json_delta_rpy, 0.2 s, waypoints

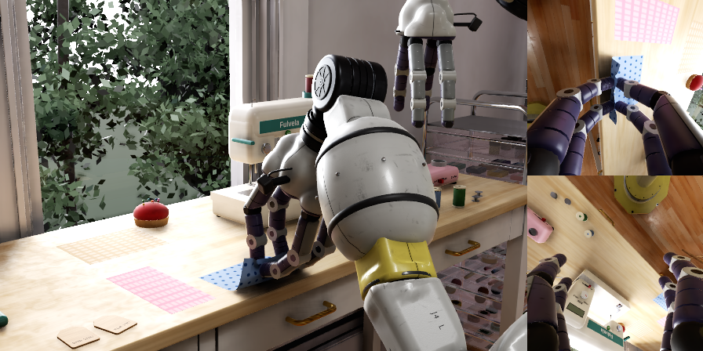R 571 0 1016, 0 -1 -100, -48 88 0, 202, tips 29 -117 235, 29 116 235, -29 116 235, -29 -116 235. L 668 469 811, 43 -13 -89, 86 -25 45, 0, tips 29 11 236, 29 -14 236, -29 -13 235, -29 11 235. Camera 139 1418 1209, 49 -84 -23, -86 -50 0

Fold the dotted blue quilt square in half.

{"right": {"position": {"x": 0.3, "y": 0.0, "z": -0.4}, "rotation": {"roll": 0.3, "pitch": 0.0, "yaw": 0.0}}, "left": {"position": {"x": 10.6, "y": -4.0, "z": 4.2}, "rotation": {"roll": 2.0, "pitch": 5.7, "yaw": 0.1}, "thumb": {"thumb_x": 0.1, "thumb_y": -9.0, "thumb_z": -3.9}, "index": {"index_x": 0.0, "index_y": 15.0, "index_z": -6.0}, "middle": {"middle_x": 0.0, "middle_y": 11.7, "middle_z": -4.8}, "ring": {"ring_x": 0.0, "ring_y": -11.0, "ring_z": -4.8}}}
